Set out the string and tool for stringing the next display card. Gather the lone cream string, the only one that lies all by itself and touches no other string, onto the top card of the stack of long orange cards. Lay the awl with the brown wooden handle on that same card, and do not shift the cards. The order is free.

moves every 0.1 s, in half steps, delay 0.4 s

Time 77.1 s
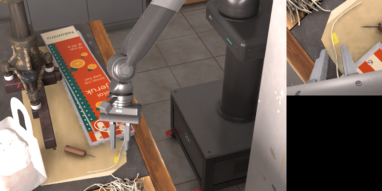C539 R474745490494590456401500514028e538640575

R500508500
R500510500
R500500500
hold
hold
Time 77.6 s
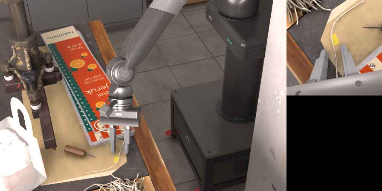C539 R474748490494590456401500513027e537641575

hold
hold
hold
hold
R500498500500500500479
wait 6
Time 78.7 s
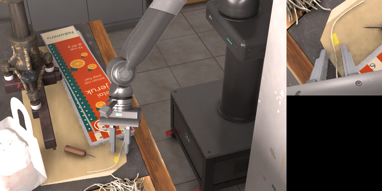C539 R474747490494590456401500513020e537641575

hold
R500500500500500500506
hold
hold
hold
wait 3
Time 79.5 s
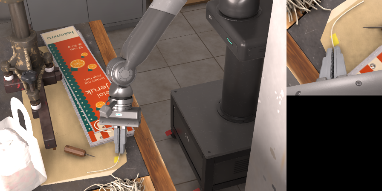C539 R474747490494590456401500513004e537641575

hold
R500498500500500500503
R500498500500500500503
R500500500500500500503
R500500500500500500495
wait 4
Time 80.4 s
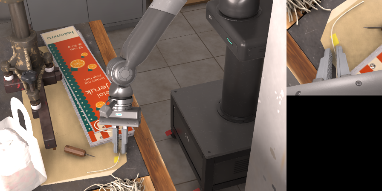C539 R474747490494590456401500513011e537641575

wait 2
R499484502
R499466504
R499446504
R499440506
R499444504
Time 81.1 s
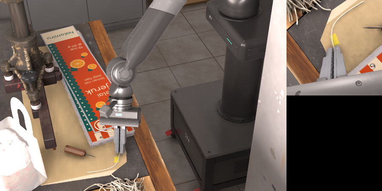C539 R473747490494590456401500513003e538641575

R499460504
R500478502
hold
hold
hold
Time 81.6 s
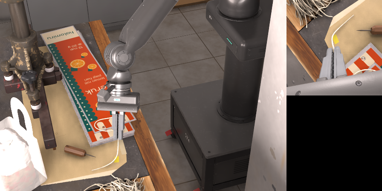C539 R473734491494590456401500513003e540634577

hold
R498484500503498503500
R499464502506498507500
R501436504509496510500
R499418506511494514500
R499400506514492517500
R498390509517492521500
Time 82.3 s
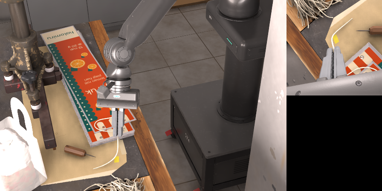C539 R473732491494590457401499513003e541633578

R493386516519492520500
R490390527520492522500
R477404551520492522500
R466424574522492524500
R455454595522492524500
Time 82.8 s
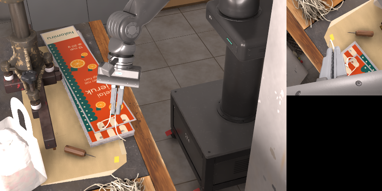C539 R473706493482593467402483506003e553623580

R454480601519492520500
R454508599511496514500
R456530593
R460548583502500501500e486486520
R463558579e481492515
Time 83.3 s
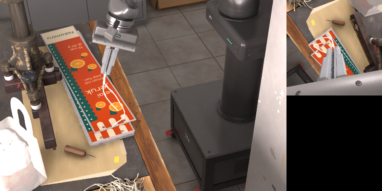C539 R465687511465592482407464494003e560613586

R465562576e475496514
R465562576
R465562576
R465562576
R465562578
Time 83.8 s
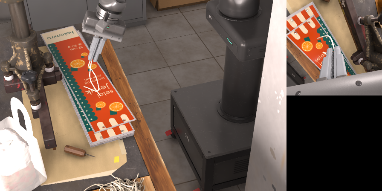C539 R454697534462591485409460491003e556609592

R465562576
R465562576
R465562576
R465562578
R465560576
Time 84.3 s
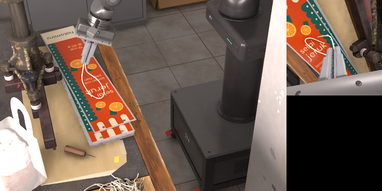C539 R445714554462591485409460491003e545609597

R465558578
R463552579
R465542576
R467530569
R471520567
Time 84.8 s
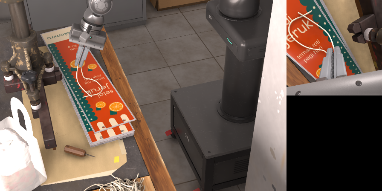C539 R436730574462591485409461491003e529612605

R470512565
R476508553
R482504537
R491502521
R497500507500502500500
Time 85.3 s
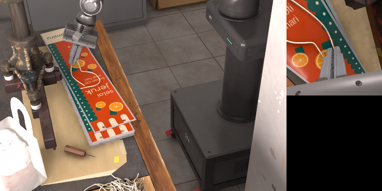C539 R428739591462591485409461491003e519614615

hold
hold
hold
R500500500500500500515
hold
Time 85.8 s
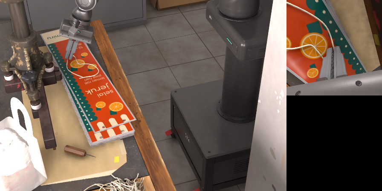C539 R424740599462591485409461491003e515615621

hold
R500498500
hold
hold
hold
hold
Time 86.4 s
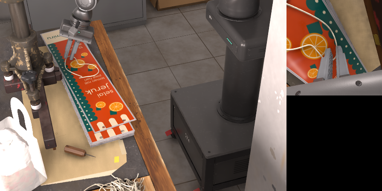C539 R424740599462591485408461491014e515615621

R502484501502496501500
R507466503504492501500
R514444499507488503500
R522432489511484504526
R535434459514478505500
R545450432515476505500
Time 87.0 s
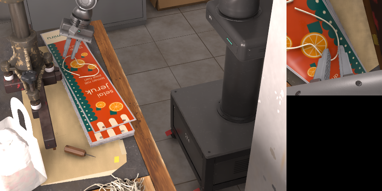C539 R425737599462591486409460488018e517613621

R551474412515476505500
R551492404515478505500
R553502401515478503500
R552502399513478503500
R548502398513480503500
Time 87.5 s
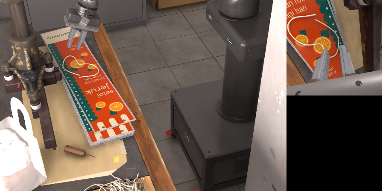C539 R434723587461591489415459467032e532606613

R545504397514480505500
R541506396514478505500
R535508395514478505500
R526512393515478503500
R519514391515478503500
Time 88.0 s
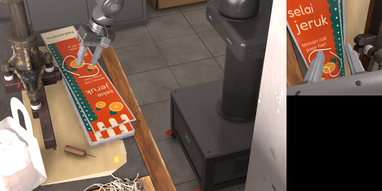C539 R447724561459591493424462447044e544610596

R510516393514478505500
R503518390514478505500
R495522392513478503500
R491524391511478504500
R483524395512478505500
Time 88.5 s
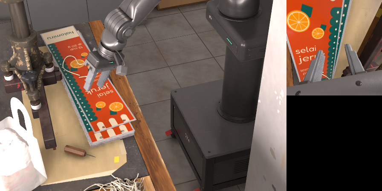C539 R453726533457590497438468428044e550623581

R482524397511478504500
R480522406511482504500
R481518420509484504500
R488514441507488503500
R491508463502492501500
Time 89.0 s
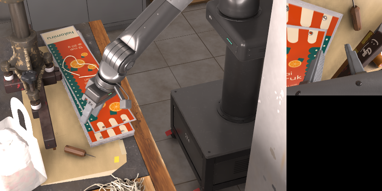C539 R450732507455589499453475415044e547640571

R495504481
hold
hold
hold
R494512499
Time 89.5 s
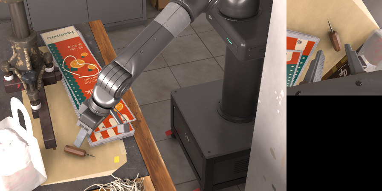C539 R447736491453588500463481409044e537664566

R486524501502500501500
R480534503
R480532501
R480532503
R485528499
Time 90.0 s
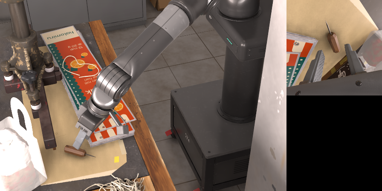C539 R446738490453588500463481409044e535667566

R490516500
R496506501
R500500500500502500467
hold
R500500500
